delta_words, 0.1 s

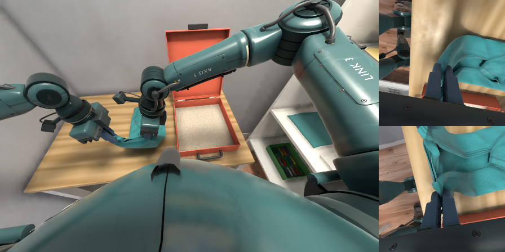R -146 372 244, -32 95 -5, -13 0 99, 5. L -262 376 228, 19 98 2, -13 0 99, 5. Base. Camera 534, 0 80 60, 100 0 0

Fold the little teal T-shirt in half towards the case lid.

R right 0 close 1 L right 0 open 2 B502500500
